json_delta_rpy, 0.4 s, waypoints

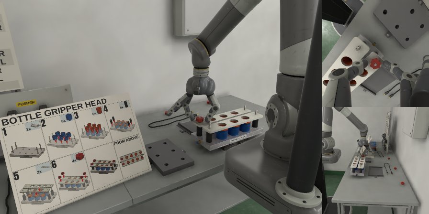R 421 23 132, 0 0 -100, 80 60 0, 41, tips 0 -33 176, 30 124 157, 0 31 178, -30 119 162. Base. Camera -268 625 524, 80 -48 -36, -53 -85 -4

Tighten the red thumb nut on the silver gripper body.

{"arm": {"position": {"x": -0.9, "y": 0.0, "z": -0.1}, "rotation": {"roll": -0.2, "pitch": 0.1, "yaw": 45.3}, "thumb": {"thumb_x": 0.0, "thumb_y": -0.6, "thumb_z": -0.1}, "index": {"index_x": 0.0, "index_y": -0.3, "index_z": 0.2}, "middle": {"middle_x": 0.0, "middle_y": -0.5, "middle_z": -0.1}, "ring": {"ring_x": 0.0, "ring_y": 5.5, "ring_z": -5.6}}}
